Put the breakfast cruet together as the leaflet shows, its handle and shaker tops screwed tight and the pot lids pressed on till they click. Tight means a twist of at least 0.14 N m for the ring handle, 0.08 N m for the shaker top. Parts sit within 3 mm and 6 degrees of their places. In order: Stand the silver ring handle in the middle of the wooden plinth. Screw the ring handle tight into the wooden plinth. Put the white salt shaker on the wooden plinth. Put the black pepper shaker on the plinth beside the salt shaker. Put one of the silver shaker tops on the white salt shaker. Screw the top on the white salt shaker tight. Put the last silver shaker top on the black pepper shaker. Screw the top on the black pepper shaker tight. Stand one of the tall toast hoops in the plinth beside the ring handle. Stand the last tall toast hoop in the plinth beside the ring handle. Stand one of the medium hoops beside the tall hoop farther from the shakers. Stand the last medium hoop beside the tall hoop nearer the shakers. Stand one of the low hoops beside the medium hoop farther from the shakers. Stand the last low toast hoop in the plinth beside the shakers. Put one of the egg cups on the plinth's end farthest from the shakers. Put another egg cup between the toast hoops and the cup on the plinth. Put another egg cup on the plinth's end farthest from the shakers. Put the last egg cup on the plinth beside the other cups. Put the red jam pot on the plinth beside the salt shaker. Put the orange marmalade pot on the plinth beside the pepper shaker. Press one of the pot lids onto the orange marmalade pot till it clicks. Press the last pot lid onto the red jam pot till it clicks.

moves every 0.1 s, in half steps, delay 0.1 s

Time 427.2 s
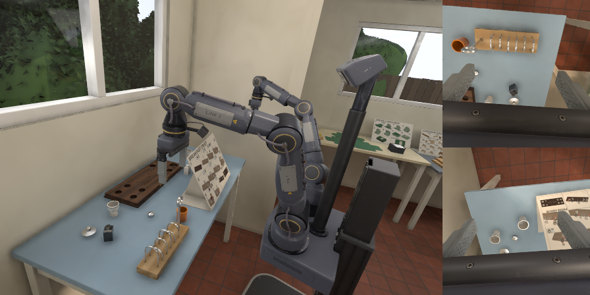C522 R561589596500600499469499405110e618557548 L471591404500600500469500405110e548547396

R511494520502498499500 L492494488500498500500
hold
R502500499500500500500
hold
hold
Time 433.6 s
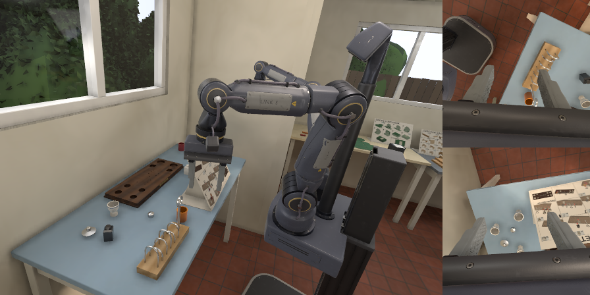C522 R558569587500600500463500407082e621532545 L499582372500600500400500504059e575521387

R500502486498502501496 L527512473500534500497
R500500488498502501500 L524510475500530500500
R499500491500502500500 L522508479500526500500
R500502493 L516506485498520501500
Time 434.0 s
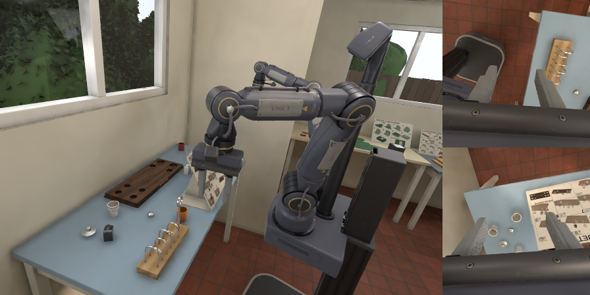C522 R557570584500600499462499408078e622531545 L504585367501600501404500529051e580521386

R501502494 L511502488498512501500
R502500496
R501498497500500500503 L503500498500502500503
R502498499
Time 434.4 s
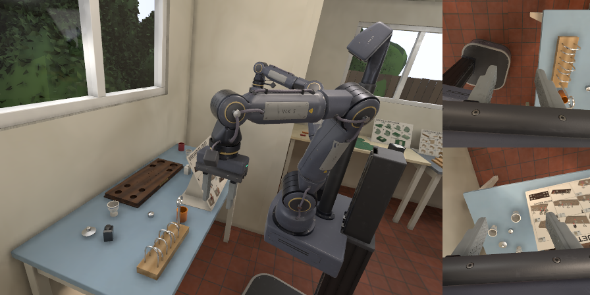C522 R557570583500600499461500408078e622531544 L506586364500600500408500539051e581522386

hold
L504498499
R503498498501500502497 L504498499500498500495
hold
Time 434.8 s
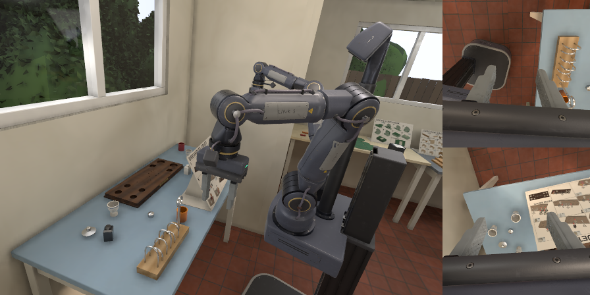C522 R557570583500600499461500408081e622531544 L506586364500600500408500539054e582522385

hold
R503500501500500500506
hold
hold
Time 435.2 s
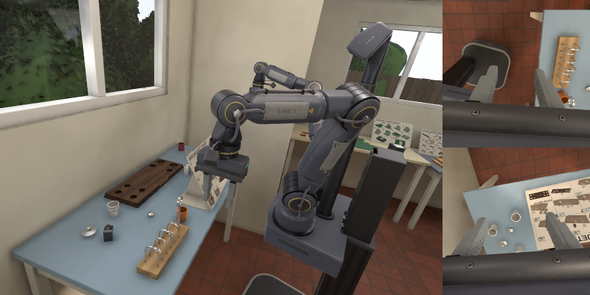C522 R557570583499600500461500408077e622531544 L506586364500600500408500538049e582522385

hold
hold
B504497501
B512493504
B521487507
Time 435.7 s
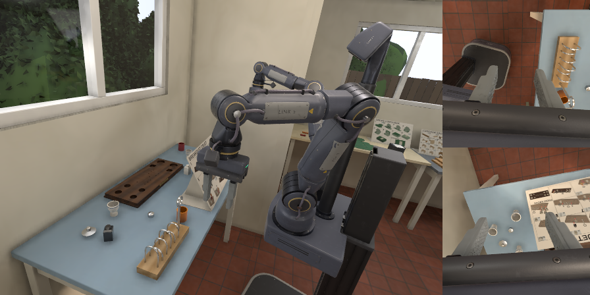C522 R556570583499600500462500408077e622531545 L506586365500600500408500538049e581522386

B529482509
B536478511
B542475514
B547471516
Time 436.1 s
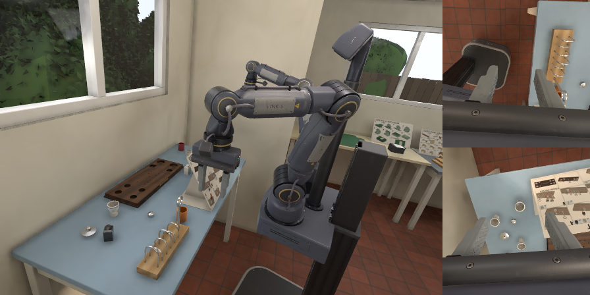C522 R545570596499600500464500407077e613531558 L502586376500600500406500535049e577522398

B552468517
B556467517
B558466518
B558465519
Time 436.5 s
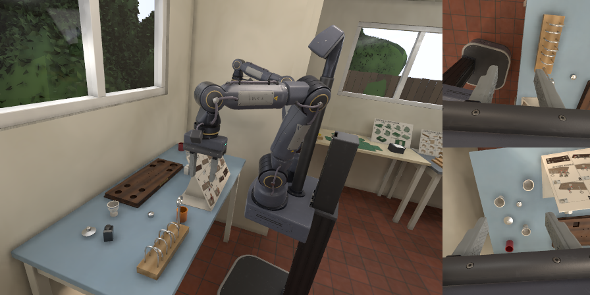C522 R525570617499600500469500405077e596531581 L494585395500600500405500530049e568522419

B557465519
B555467517
B552469516
B546472515
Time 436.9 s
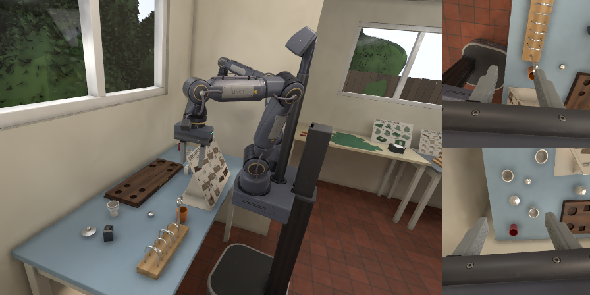C522 R503570638500600500475500403077e575531605 L484585414500600500403500525049e556522443

B540475513
B534479511
B526484508
B519489506
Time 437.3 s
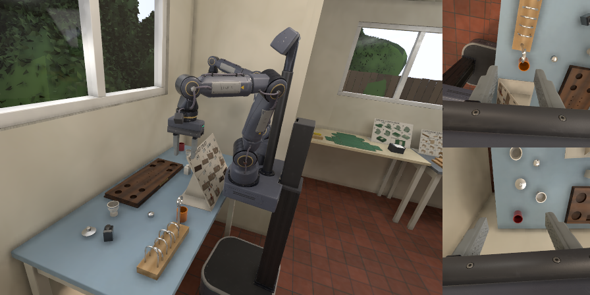C522 R487570651500600500478500402077e560531622 L477585427500600500402500521049e548522459

B510494503
hold
hold
hold
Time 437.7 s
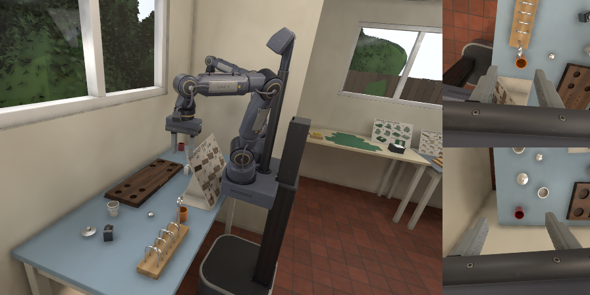C522 R484570653500600500479500402077e555531627 L475585429500600500402500521049e545522464

hold
hold
hold
R504498498
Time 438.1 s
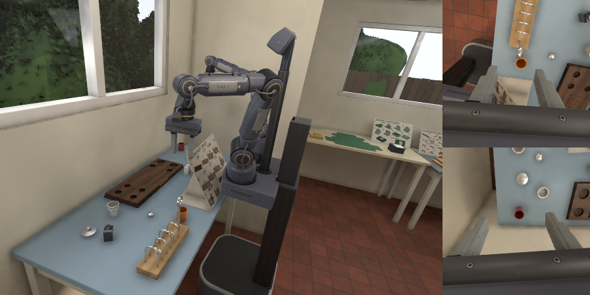C522 R483570653500600500479500402077e555531627 L475586429500600500402500521049e545522464

hold
hold
hold
L502518506500502500503
L501540513500504500495
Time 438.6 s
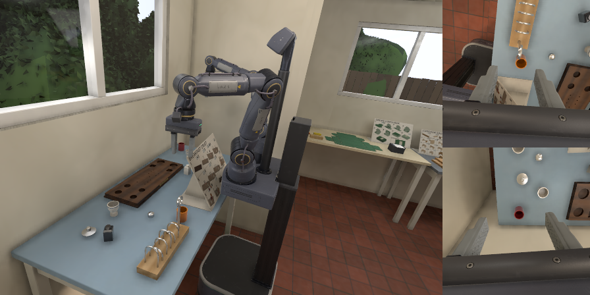C522 R484570653500600500479500402077e555531627 L475586429500600500402500521049e545522464

L499560520500504500500
L500574526500506500490
L501584528501508502500
L499590529501508502494
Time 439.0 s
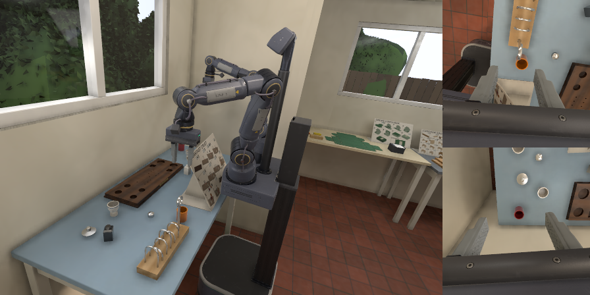C522 R484570653500600500479500402077e555531627 L474598433501600500403501524041e544522464

L498592527500506500500
L498590520500506500500
L501582513
L504568505
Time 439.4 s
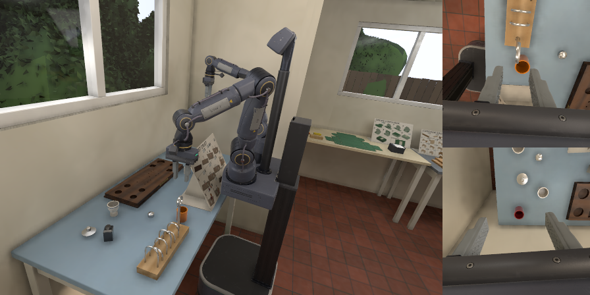C522 R484570653500600500479500402077e555531627 L473619439501600500404501529035e536521464

L505552502
L503534501499500503503
L503516501
L502504499
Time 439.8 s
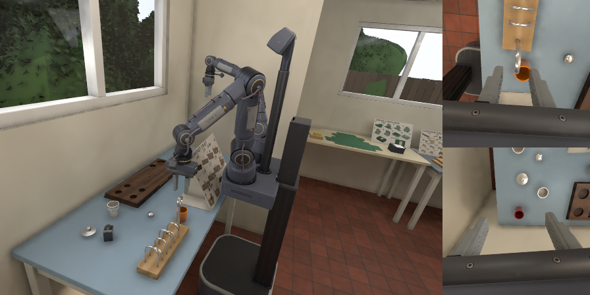C522 R484570653500600500479500402077e555531627 L474631440500600500405500530035e528521464

hold
L502498499500500500495
hold
hold
L502500499500500500505
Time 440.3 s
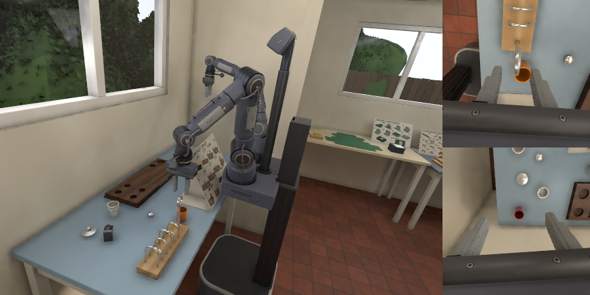C522 R484570653500600500479500402077e555531627 L474631440500600500405500530038e528521464

hold
hold
L502510499
L503524501
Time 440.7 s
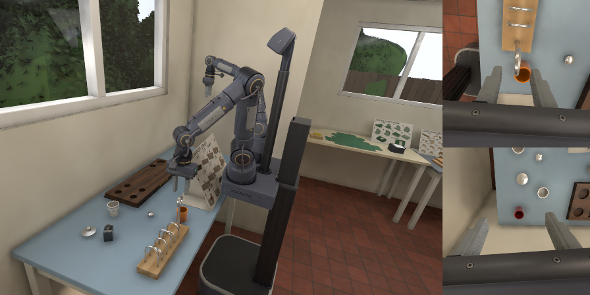C522 R484570653500600500479500402077e555531627 L473632440500600500405500530038e528521464

L501536502
L499544503500502500500
L500546500
L501546497
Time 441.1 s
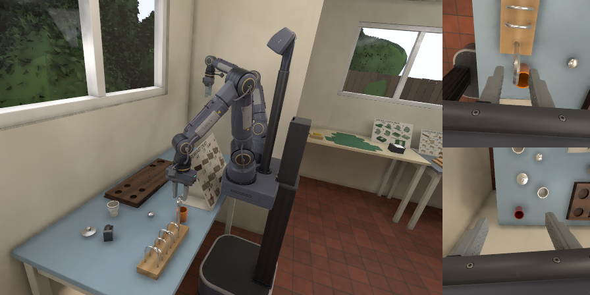C522 R484570653500600500479500402077e555531627 L473641441500600500405500531033e520523464

L501538497
L502524499
L502510499
hold
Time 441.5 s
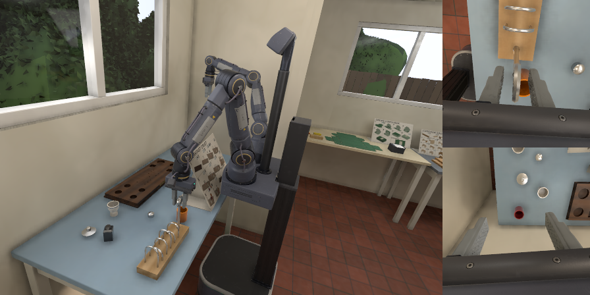C522 R484570653500600500479500402077e555531627 L473648440500600500405501530033e511525464

hold
L502498499500500500467
hold
hold
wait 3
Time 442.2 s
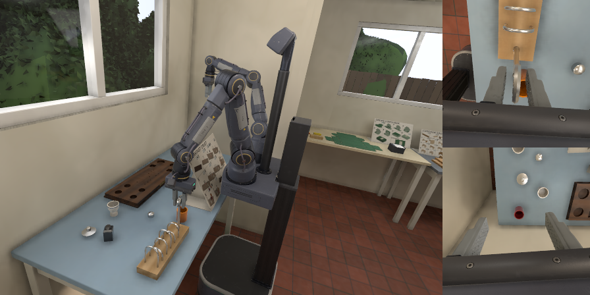C522 R484570653500600500479500402077e555531627 L473648440500600500405500531019e511525464

hold
hold
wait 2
L502480499
L501458497501498502500
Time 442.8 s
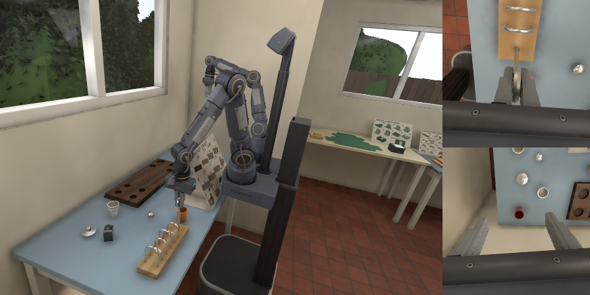C522 R484570653500600500479500402077e555531627 L473648440501600500405501531009e511525464

L500440500501492502500
L497432503502482499500
L487438510500472500500
L475454513500466500500
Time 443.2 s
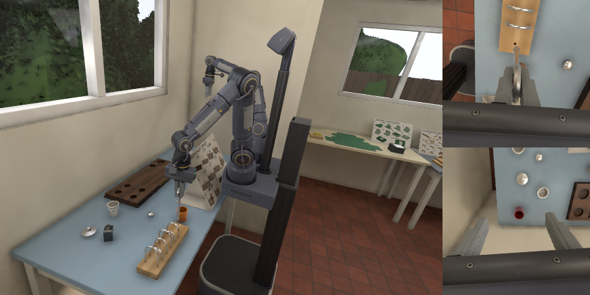C522 R484570653500600500479500402077e555531627 L472635440500600500402500521009e522522464

L473472513500464500500
L477486512500464500500
L479492513500464500500
L478494514500462500500
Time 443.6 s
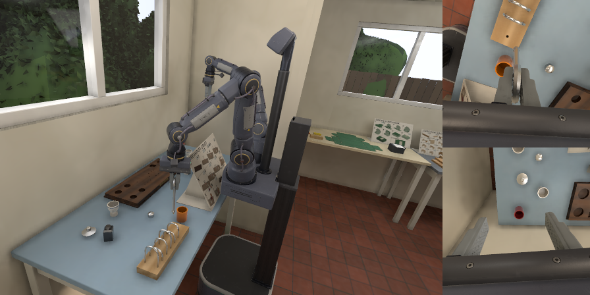C522 R484570653500600500479500402077e555531627 L466629443500600500400500494009e524522464

L474496515500462500500
L474498515501462502500
L474498515501464502500
L471496514500464500500
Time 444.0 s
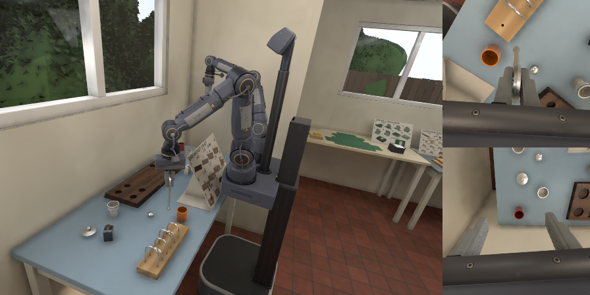C522 R484570653500600500479500402077e555531627 L460629447500600500406500466009e520522465

L469496515500462500500
L471498514500462500500
L472498516501464502500
L470500517501464502500
